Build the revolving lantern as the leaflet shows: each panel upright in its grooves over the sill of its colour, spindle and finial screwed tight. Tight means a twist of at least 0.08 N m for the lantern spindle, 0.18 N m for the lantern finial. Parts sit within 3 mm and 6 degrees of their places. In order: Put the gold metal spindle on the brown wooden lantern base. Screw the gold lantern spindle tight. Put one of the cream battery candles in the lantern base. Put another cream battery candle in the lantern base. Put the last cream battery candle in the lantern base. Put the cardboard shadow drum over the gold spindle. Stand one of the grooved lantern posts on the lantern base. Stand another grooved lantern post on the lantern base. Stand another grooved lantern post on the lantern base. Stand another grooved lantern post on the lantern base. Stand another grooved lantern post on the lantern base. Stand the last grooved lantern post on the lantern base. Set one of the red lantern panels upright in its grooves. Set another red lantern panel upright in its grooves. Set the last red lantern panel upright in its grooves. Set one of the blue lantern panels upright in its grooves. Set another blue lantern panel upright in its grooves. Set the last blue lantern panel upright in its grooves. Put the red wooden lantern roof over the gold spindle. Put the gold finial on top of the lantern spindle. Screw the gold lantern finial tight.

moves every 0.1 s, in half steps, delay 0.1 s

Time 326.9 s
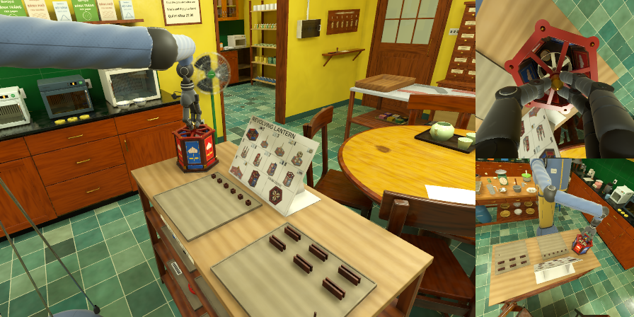C526 R437612576500600504539496592011t500483676i515518677m485516677e439515465

R493502500500572500500t500516493e497466514
R493502500500556500500t500508497i500492497m500492497e496458517
R493502500500538500500t500499500i500500501m500501500e495470510
R494502499500522500500t500498500i500501500m500502500e495482510
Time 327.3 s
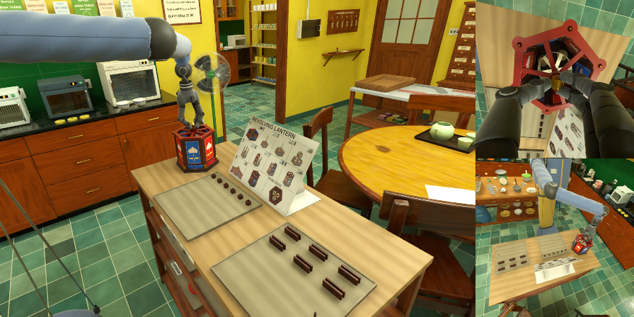C526 R437613576501600504578497563012t500483676i515519677m485516678e439509466

Rt500497500i500502500m500502500
R496502498500502500500t500496500i500503500m500503500
Rt500493500i500507500m500507500
Rt500493501i500507500m500508500
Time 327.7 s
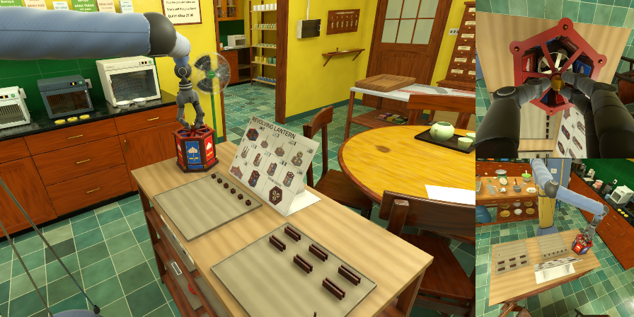C526 R437613576502600504582497558019t500479676i515522678m485520678e439506467

Ri500507500
Ri500502500m500502500
R498496501500492500500i500499500e495490510
R498498501500480500500t500499500i500497500e495480510
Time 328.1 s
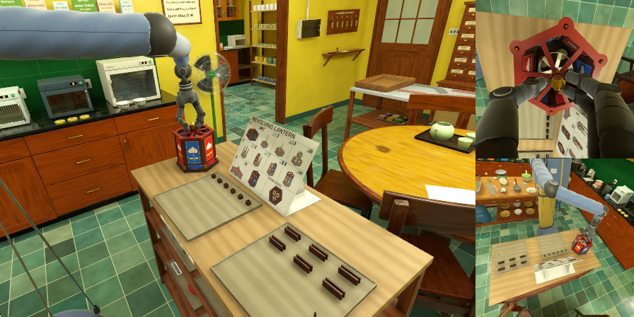C526 R437613576501600504581497558031t500474677i515529678m485527678e439506467

R498496501497462499500
R500496500497446499500
R500496500498428501500
R500498500498412501500
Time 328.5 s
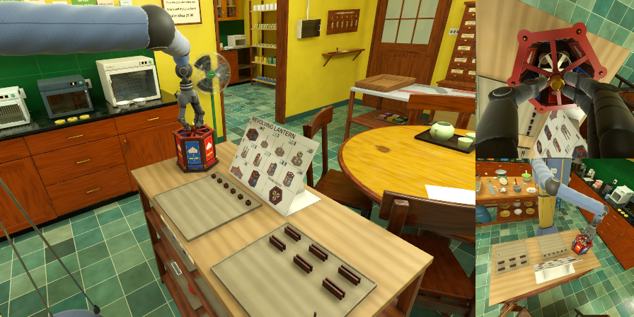C526 R437613576500600503558497581031t500473677i515526678m485526678e438501468

R501498502497406499500e486470523
R502496503497404499500
R499494503497402499500
R498496501497402499500
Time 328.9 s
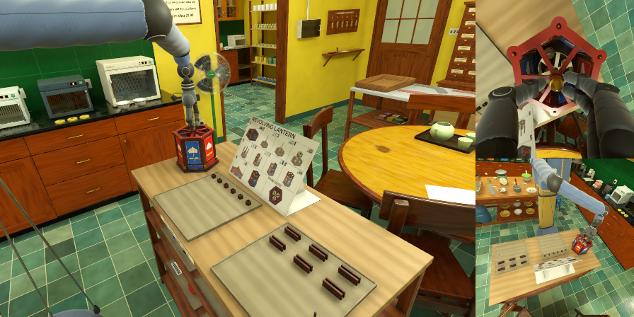C526 R438613576499600501492499600031t500473677i515526678m485526678e436495471

R497498502497404499500e480466525
R499496503499404498500
R499496503499402498500
R498496504499402498500
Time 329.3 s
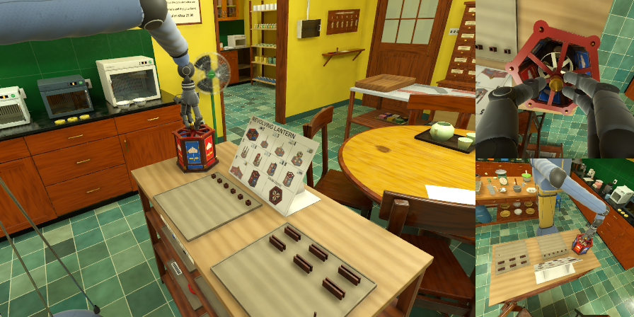C526 R438613577500600500428500570031t500473677i515526678m485526678e433487474

R496496505499404498500e476468525
R498496504500404500500
R497496502498402501500
R497498502498402501500e475470521
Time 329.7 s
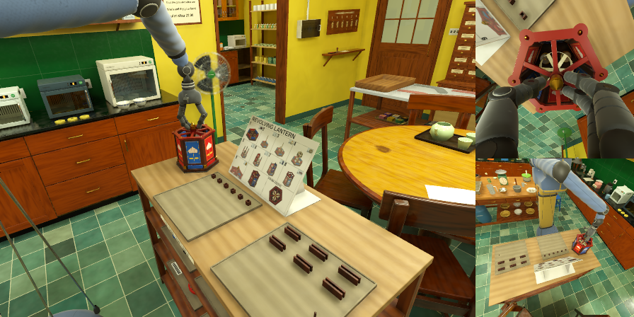C526 R438613577500600500400500505031t500473677i515526678m485526678e429479477

R497496502500404500500
R497496502500404500500
R497496502500404500500e470470524
R497498502500402500500
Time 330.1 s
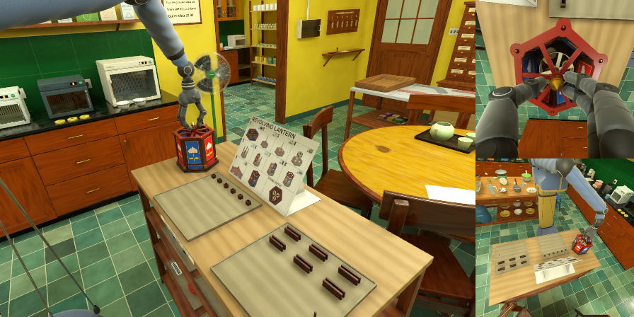C526 R438613578500600500422500438031t500473677i515526678m485526678e424471481

R495496503500402500500
R494496502500404500500
R494496502500404500500
R494498499500402500500e477490519
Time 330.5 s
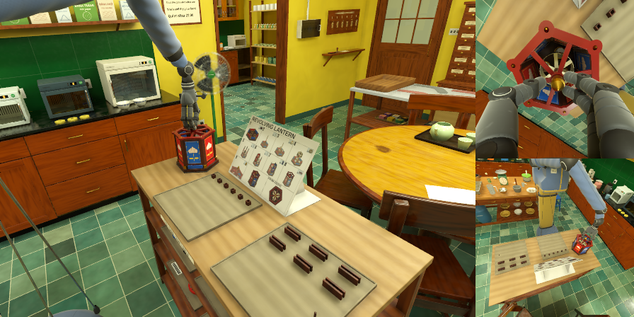C526 R438613578500600500483500401031t500473677i515526678m485526678e418463485

R496496500500402500500e489502512
R496498498498404501500e497510507
R496498498498404501500e500512504
R494498499500404500500t500502500i500498500m500498500e502512503
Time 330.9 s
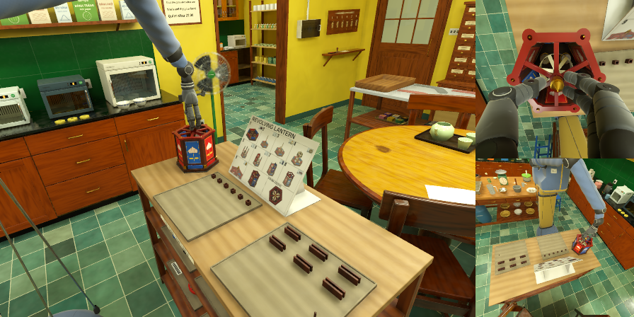C526 R437613578500600499552500415031t500473677i515526678m485526678e415460487

R494498499500414500500t500505500i500495500m500495500e508516497
R496496498499430498500e512524497
R498496497499448498500t500505500i500495500m500495500e516528495
R496498500500466500500t500505500i500495500m500495500
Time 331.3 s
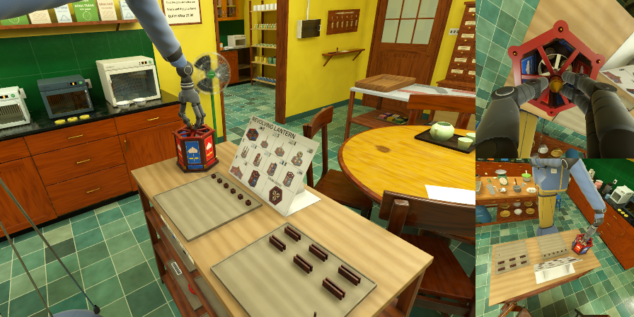C526 R437613577500600500591500458022t500477677i515522678m485522678e416461486

R497498502500490500500t500505500i500495500m500495500
R497496502500514500500t500499500i500495500m500501500
R497498499500538500500t500499500i500495500m500501500
R498498501500556500500i500495500
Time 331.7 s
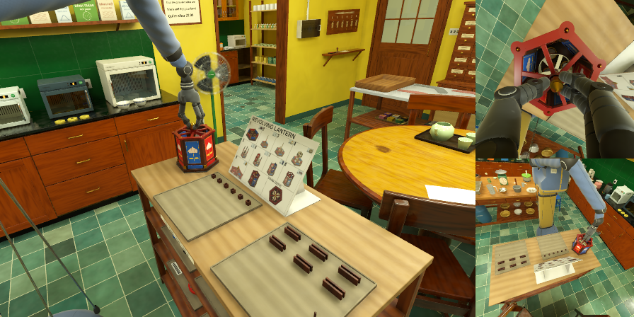C526 R437613577500600500592500460017t500479677i515517678m485521679e418462485

R498498501500576500500i500495500
R497500499500592500500i500495500
R496500498500600500500i500494500
R494500499502602499500i500494500
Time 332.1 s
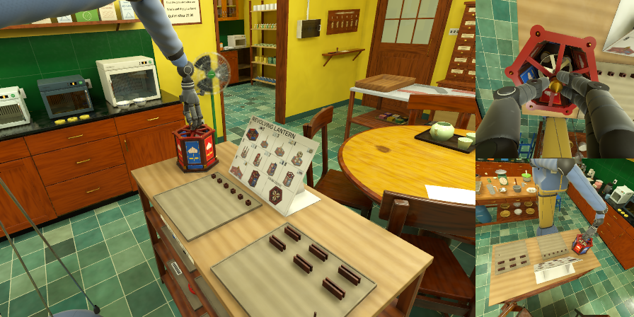C526 R438613578500600500554500416016t500479677i515512678m485522679e423468482

R493498500499602498500t500507498i500496498m500494498
R493500500500602500500t500515494i500491495m500488496
R491500501500602500500t500521490i500488492m500482493
R493498500502602499500t500518491i500487493
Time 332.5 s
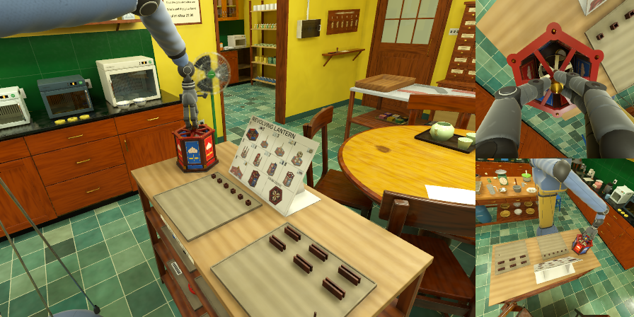C526 R439613578500600500490500400010t500482676i515507677m485521678e428478478

R493498500502602499500t500518492m500481493
R493498500500602500500i500488495
R492496503500602500500e503540501
R492498503501602497500
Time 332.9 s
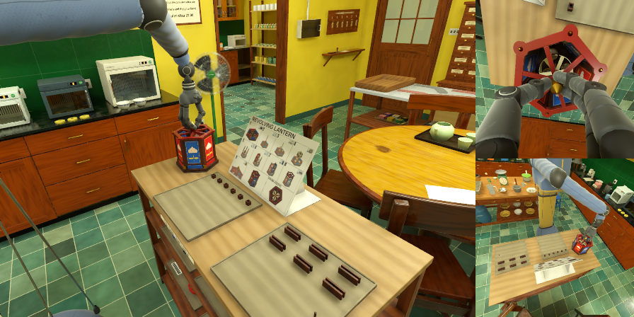C526 R439613577500600500425500434008t500483675i515506676m485521678e433487475

R493498504501602497500
R495498503502602499500
R497498502502602499500
R497498502501602497500
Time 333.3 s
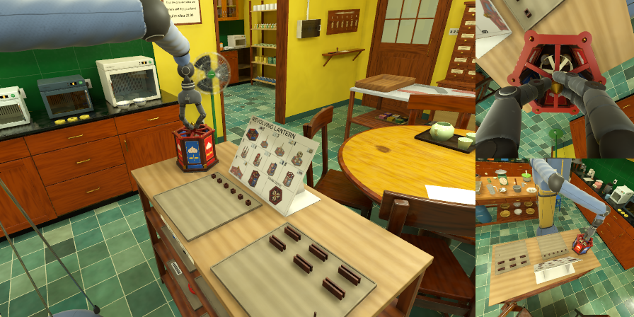C526 R438613576500600500401500512007t500483675i515505676m485521678e434495473

R497498502501604497500e497536502
R497498502502604499500
R498498501502602499500
R499498498501602497500i500490495m500480493
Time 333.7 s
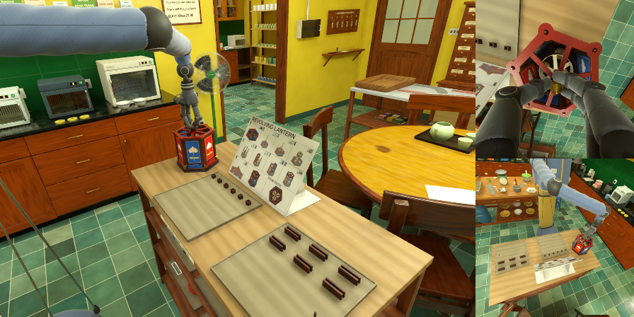C526 R437613577500600500436500577007t500484675i515505676m485521678e436502471

R499498498501604497500e495524508
R499498498499604498500
R501498497499602498500
R501498497501598497500
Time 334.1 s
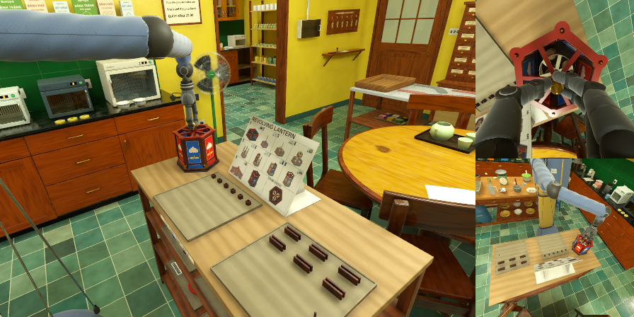C526 R437613577500600500506500600007t500484675i515505676m485522678e436508470

R498498497501598497500e493518504
R498498497499598498500e490502511
R498498497500590500500i500491496m500478492e494486513
R497498499502576499500t500516493m500479492e496474509
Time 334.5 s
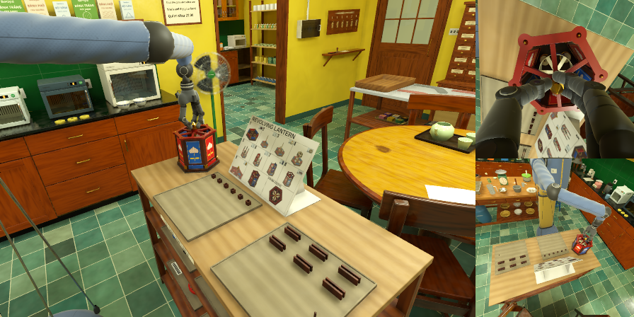C526 R437613577500600500570500571006t500484675i515505676m485522678e435511470

R498498497499560498500t500508497i500496498m500490497e491466513
R498498497500542500500t500499500i500501500m500500501e494470516
R496498498500524500500t500498500i500502500m500501500
R495498496500510500500t500497500i500503500m500502500
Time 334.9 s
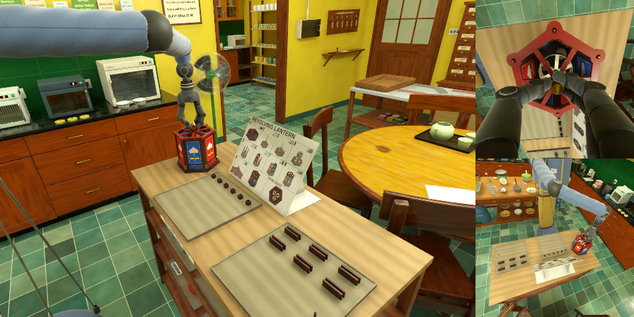C526 R437613577500600500592500539009t500483675i515505676m485524679e435504471

Rt500496500i500504500m500503499
Rt500492501i500514501m500506499
Ri500518501m500506499
Rt500494501i500522502
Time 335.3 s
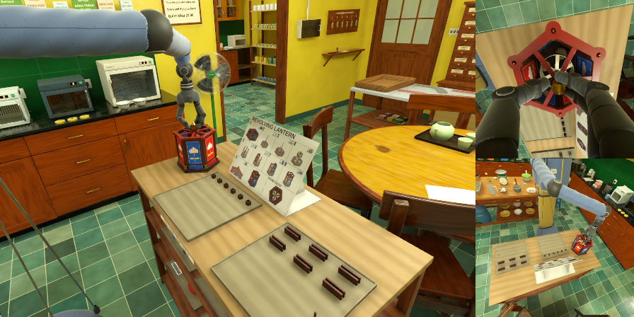C526 R437613577500600500593500537017t500479676i515509676m485528679e435504471

Ri500519501m500499500e493498511
R497496499500492500500i500509501m500495500e493482511
R497496499500480500500i500499500e494480513
R496496498500462500500i500494500
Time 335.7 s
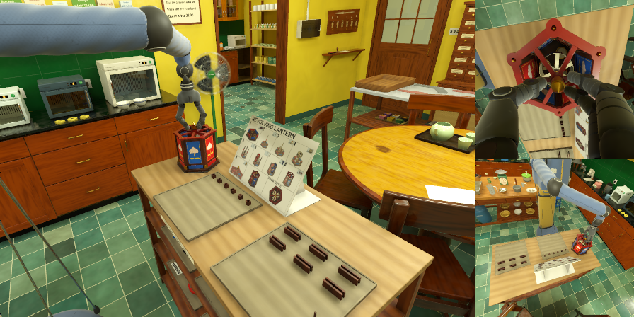C526 R437613577500600500591500541034t500473676i515532678m485528678e435502471

R496498498500446500500
R500496496500428500500
R501498494498410501500e493474511
R502498496498402501500
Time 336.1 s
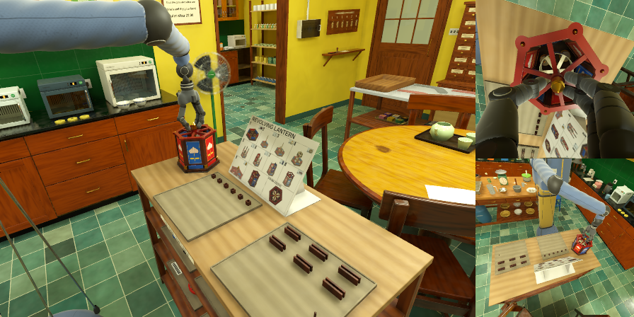C526 R437613576500600500564500577031t500473676i515526678m485526678e436498471

R503496498498400501500e491464513
R503498498498398501500
R503494501500398500500
R501496502500400500500e485472517
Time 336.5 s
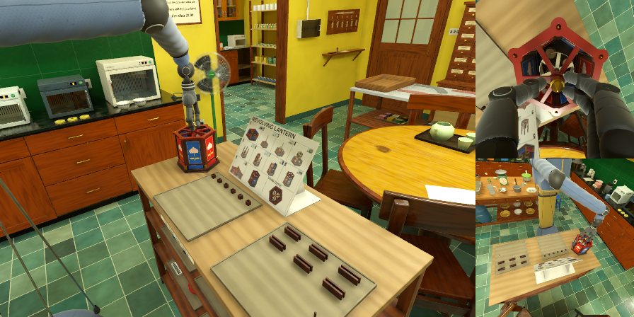C526 R438613575500600499494501600031t500473676i515526678m485526678e434489473

R503496501498400501500
R501498502498398501500e477470524
R500496504500398500500
R498496504500400500500e476466522
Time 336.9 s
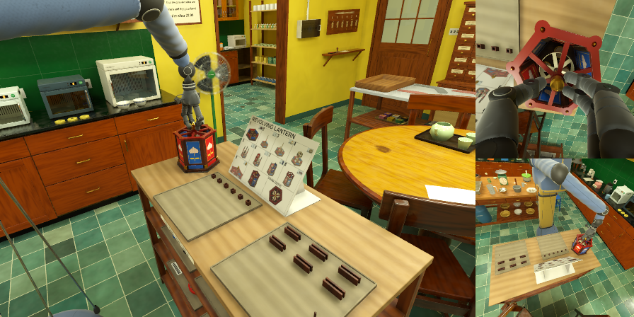C526 R439614576500600499428501569031t500473676i515526678m485526678e431482476

R498496504500400500500
R498496504498398501500
R498496501498400501500e469472526
R497496502500400500500
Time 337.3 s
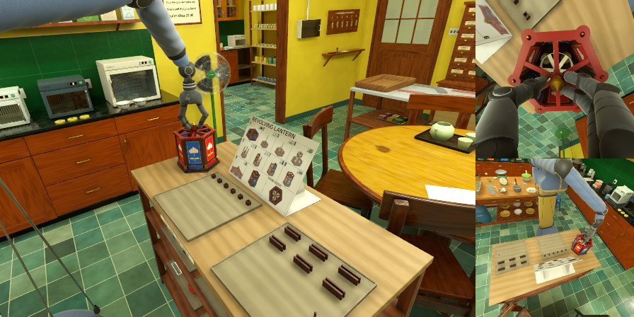C526 R440613576500600499401500510031t500473676i515526678m485526678e427473479

R497496502500398500500
R497496502500398500500e465470527
R495498503500400500500
R495496503500402500500
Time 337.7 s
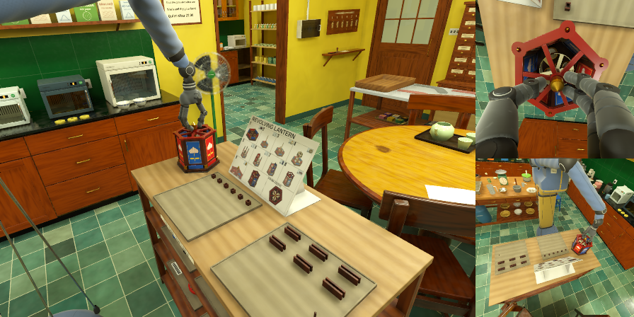C526 R440613577500600499426500433031t500473676i515526678m485526678e420465484

R494498502498402501500e482496513
R496496500498404501500e495510508
R497498499500404500500e500512504
R497498499500404500500e501510502
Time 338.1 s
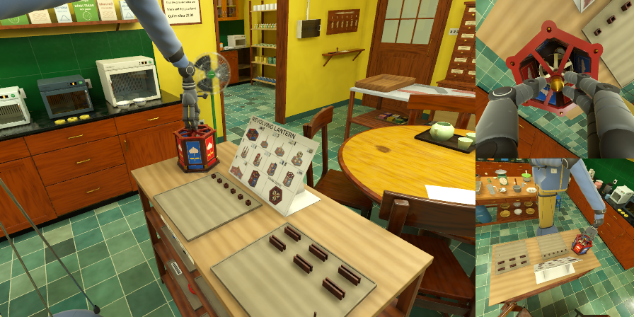C526 R439613577500600499490499401031t500473676i515526678m485526678e416461487

R494496499500404500500e500510504
R493498500498404501500e497512507
R493496500497404499500e499514506
R494498499499408498500t500505500i500496500m500495500e504516502
